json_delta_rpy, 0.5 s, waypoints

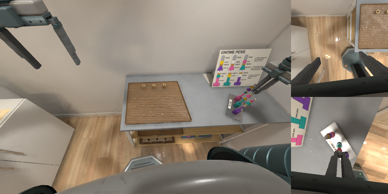R 399 -759 1004, 0 0 -100, -100 -5 0, 12. L 504 249 1249, 0 0 -100, 0 -100 0, 128. Base. Camera 128 -15 1453, 61 -11 -79, -18 -98 0

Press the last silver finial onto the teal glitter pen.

{"right": {"position": {"x": 0.2, "y": 0.3, "z": -8.3}, "grip": 0.00}, "left": {"position": {"x": -0.1, "y": 0.2, "z": 0.0}}, "base": {"forward": 0.1, "left": -0.2, "turn_left": 0.0}}
